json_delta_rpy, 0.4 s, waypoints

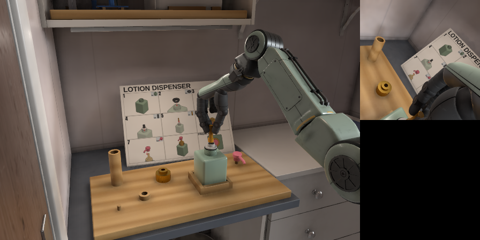R 689 -146 208, 0 1 -100, 99 11 1, 1, tips 19 46 149, 31 67 150, 8 65 149, -13 49 74. Base. Camera 180 410 497, 72 -61 -34, -65 -76 -1

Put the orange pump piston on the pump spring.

{"arm": {"position": {"x": -1.6, "y": -0.7, "z": -18.6}, "rotation": {"roll": 0.4, "pitch": 0.3, "yaw": 0.0}, "grip": 0.00, "thumb": {"thumb_x": 1.1, "thumb_y": 4.2, "thumb_z": -1.4}, "index": {"index_x": -0.7, "index_y": -3.0, "index_z": -1.0}, "middle": {"middle_x": 0.0, "middle_y": -1.7, "middle_z": -0.7}, "ring": {"ring_x": 0.0, "ring_y": 0.0, "ring_z": -0.1}}, "base": {"forward": -0.2, "left": 0.0, "turn_left": 0.0}}
